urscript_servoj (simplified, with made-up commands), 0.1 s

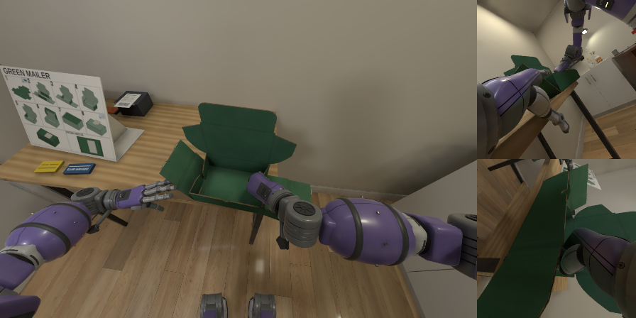R joints 63 49 -86 131 -18 -63 24, 426 -80 839, 67 -26 -70, 46 88 11, 0, tips 10 47 121, 16 58 127, 7 45 63, -10 43 56. L joints 33 49 -25 64 143 -87 -118, 370 247 789, 8 -75 -65, -7 65 -76, 96, tips 15 -2 124, 26 -141 100, 3 -150 105, -17 -148 93. Torso joints 432. Base. Head 0 52. Camera 160 0 1307, 62 0 -79, 0 -100 0
right: servoj([1.1010, 0.8552, -1.4945, 2.2928, -0.3177, -1.0986, 0.4248])
right: rq_move(255)
right: set_thumb([0.010, 0.047, 0.121])
right: set_index([0.016, 0.058, 0.127])
right: set_middle([0.007, 0.045, 0.063])
right: set_ring([-0.010, 0.043, 0.056])
left: servoj([0.5756, 0.8476, -0.4321, 1.1240, 2.4873, -1.5189, -2.0522])
left: rq_move(0)
left: set_thumb([0.015, -0.002, 0.124])
left: set_index([0.026, -0.141, 0.100])
left: set_middle([0.003, -0.150, 0.105])
left: set_ring([-0.017, -0.148, 0.093])
set_torso([0.432])
set_base([0.000, 0.000, 0.0000])
set_head([-0.0008, 0.9079])

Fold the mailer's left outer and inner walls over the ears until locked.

right: servoj([1.1035, 0.8528, -1.4992, 2.2776, -0.2996, -1.0949, 0.4203])
right: set_thumb([0.021, 0.080, 0.100])
right: set_index([0.027, 0.010, 0.096])
left: servoj([0.6075, 0.8832, -0.4611, 1.1592, 2.5040, -1.5058, -2.0184])
left: set_index([0.026, -0.144, 0.097])
left: set_middle([0.000, -0.151, 0.104])
left: set_ring([-0.028, -0.138, 0.105])
set_torso([0.430])
set_base([0.000, 0.000, 0.0001])
